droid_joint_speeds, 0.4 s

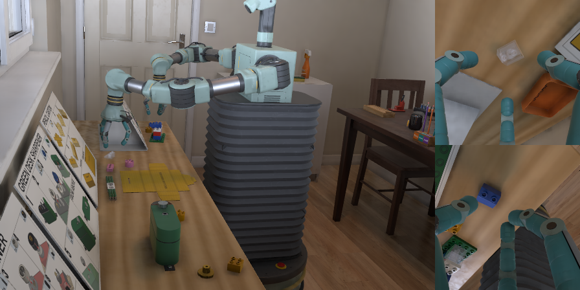R joints 85 72 -95 116 -126 99 9, 401 -381 75, -1 0 -100, -99 -10 1, 28, tips 0 -46 147, 9 5 147, -8 5 147. L joints 78 12 -76 59 -143 107 76, 637 77 64, 8 -3 -100, 42 91 1, 76, tips 0 46 147, 40 -23 147, -40 -23 146. Torso joints 257. Base. Camera 686 1840 598, -25 -92 -29, -97 24 7

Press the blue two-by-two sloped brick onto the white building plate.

[-0.11, -0.09, -0.01, -0.07, -0.03, -0.11, 0.08, 0.80, 0.000, 0.000, 0.000, 0.000, 0.000, 0.000, 0.000, 0.000, 0.000, 0.00, 0.00, 0.00, 0.00, 0.00, 0.00, 0.00, 0.46, 0.000, 0.000, 0.000, 0.000, 0.000, 0.000, 0.000, 0.000, 0.000, 0.000, 0.000, 0.000, 0.000]
